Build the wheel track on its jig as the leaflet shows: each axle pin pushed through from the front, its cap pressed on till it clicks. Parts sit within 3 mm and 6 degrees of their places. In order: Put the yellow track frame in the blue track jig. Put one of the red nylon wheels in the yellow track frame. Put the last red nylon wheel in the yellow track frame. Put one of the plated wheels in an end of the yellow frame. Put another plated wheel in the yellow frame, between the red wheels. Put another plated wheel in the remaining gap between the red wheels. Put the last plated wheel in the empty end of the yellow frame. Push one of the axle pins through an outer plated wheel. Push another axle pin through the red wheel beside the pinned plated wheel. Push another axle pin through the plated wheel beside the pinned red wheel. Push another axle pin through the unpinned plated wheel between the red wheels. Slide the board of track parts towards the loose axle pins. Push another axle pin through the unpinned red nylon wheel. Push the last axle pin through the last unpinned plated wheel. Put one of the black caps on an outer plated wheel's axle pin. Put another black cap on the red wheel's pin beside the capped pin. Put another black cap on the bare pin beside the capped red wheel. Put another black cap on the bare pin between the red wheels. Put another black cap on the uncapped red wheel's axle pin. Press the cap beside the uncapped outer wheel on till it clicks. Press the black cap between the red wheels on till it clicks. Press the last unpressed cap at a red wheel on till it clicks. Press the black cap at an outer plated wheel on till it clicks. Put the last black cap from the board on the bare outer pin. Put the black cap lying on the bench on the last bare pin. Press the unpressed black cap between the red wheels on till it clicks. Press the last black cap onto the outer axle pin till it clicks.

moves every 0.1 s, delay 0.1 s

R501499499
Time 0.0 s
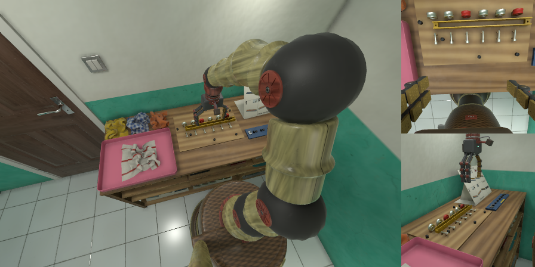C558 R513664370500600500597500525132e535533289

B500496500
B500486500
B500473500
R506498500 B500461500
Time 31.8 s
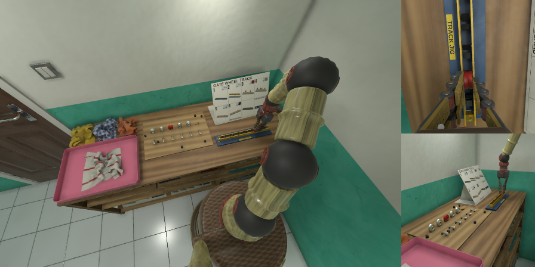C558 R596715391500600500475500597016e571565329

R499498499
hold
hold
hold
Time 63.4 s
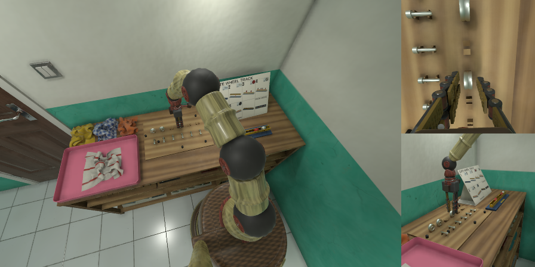C558 R465717403500600499475501597032e502577334

hold
R501498499501500500476
hold
hold
hold
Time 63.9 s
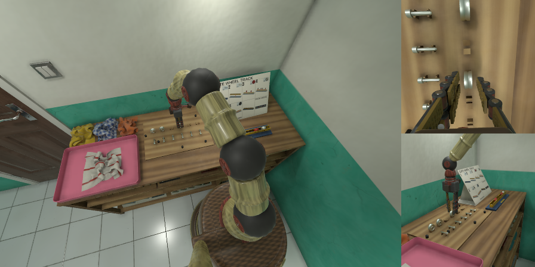C558 R465717403500600500475500597032e502576334

hold
hold
hold
hold
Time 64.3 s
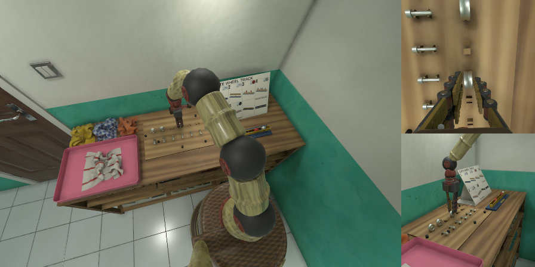C558 R465717403500600500475500597016e502576334

hold
hold
hold
hold
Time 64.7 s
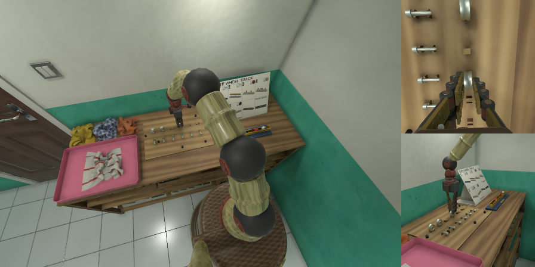C558 R465717403500600500475500597016e502576334

R501495499
R501490499
R501483499
R502478499
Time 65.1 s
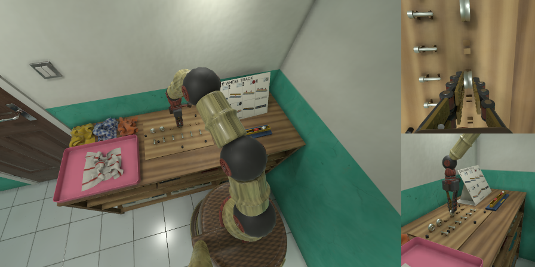C558 R465714402500600500475500597016e503574332

R506475499
R513475498
R528482495
R541489493
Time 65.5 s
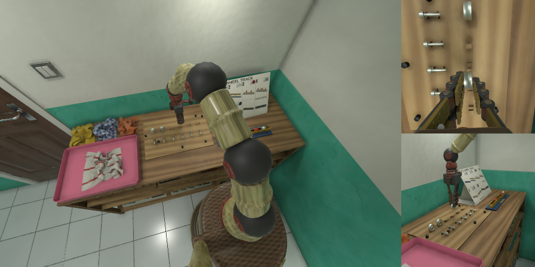C558 R471705402500600501475499597016e508567329

R548494492
R549495492499500500500
R549496492
R549496491
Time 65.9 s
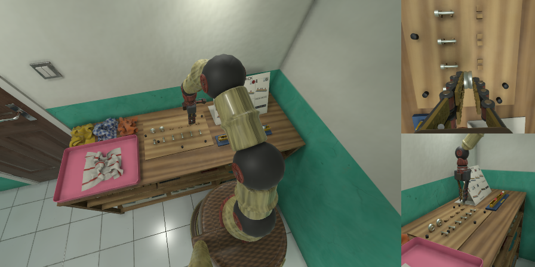C558 R491703399499600500475500597016e518561327

R548496491
R548495491
R549496491
R550496491
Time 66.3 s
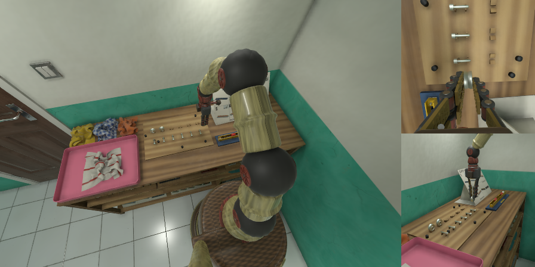C558 R512702395499600500475500597016e528557324

R549495492
R549494492
R549495493
R549497493
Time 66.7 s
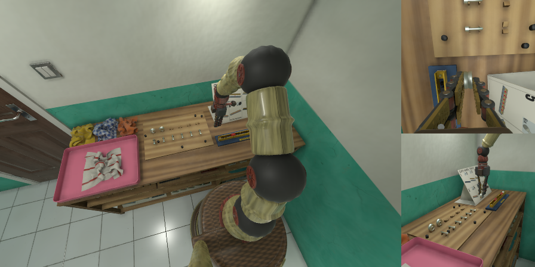C558 R532701392499600500475500597016e538554321

R549498494
R548499494
R549499495
R549499496
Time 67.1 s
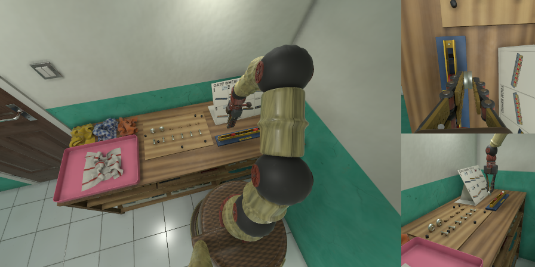C558 R553701389499600500475500597016e548553320

R547499497
R545499497
R540499497
R535500496
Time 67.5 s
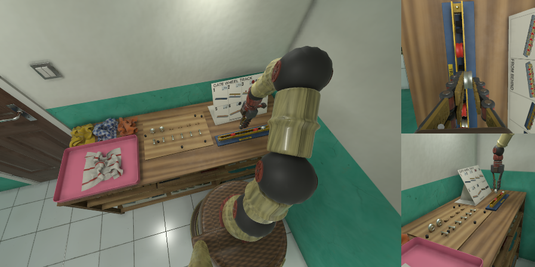C558 R573702388499600500475500597016e557554320

R527502497
R520505498
R512509499
R505511499
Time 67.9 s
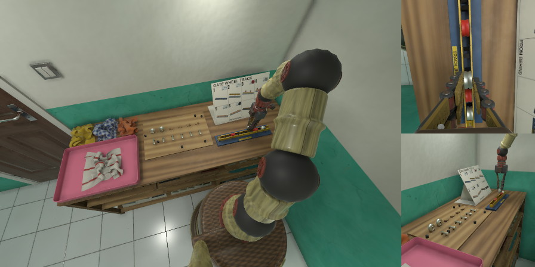C558 R582705388499600499475500597016e562557321

R502509499
R501505499
hold
R500499499
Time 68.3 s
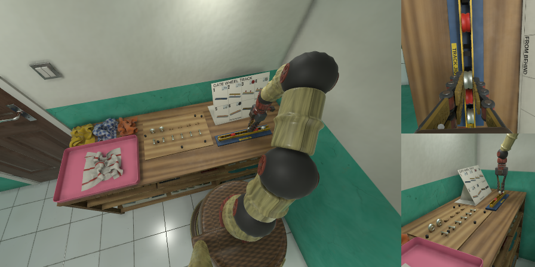C558 R583708388500600499475500597016e563558323

hold
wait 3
R498498499
R497498499
hold
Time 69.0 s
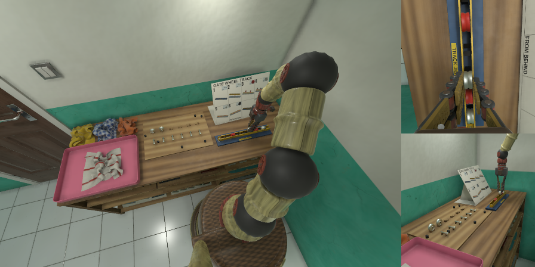C558 R583708388500600500475500597016e563559323

hold
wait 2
R499500498
R499501498
R499502499
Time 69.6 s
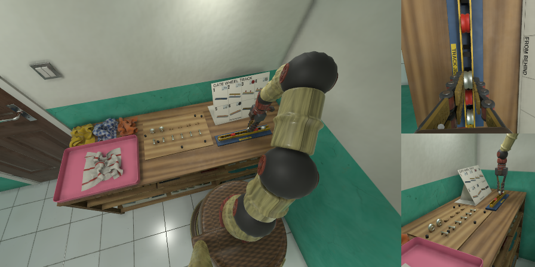C558 R582709388500600500475500597016e563559323

R500502499
R500503499
R499504499
R499504499
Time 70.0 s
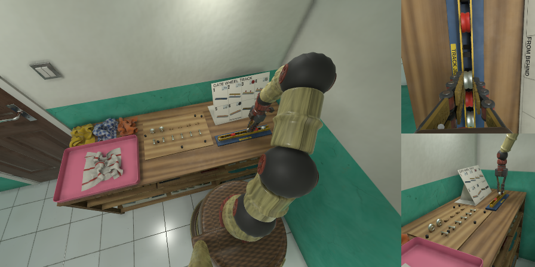C558 R583711388500600499475501597016e563560324

R499503499
R499503499
R499504498
R499504498
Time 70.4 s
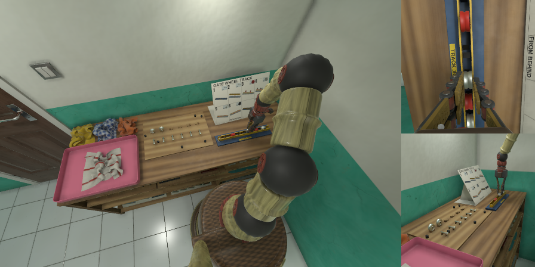C558 R582713388500600500475500597016e563562326

R500502499
R500501499
R499500498
R499500498
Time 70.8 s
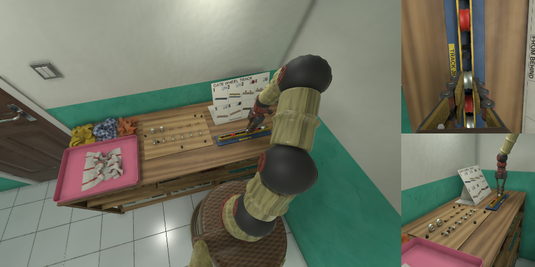C558 R583715388500600499475500597016e564562326

R499500499
R500500499
hold
R499498499
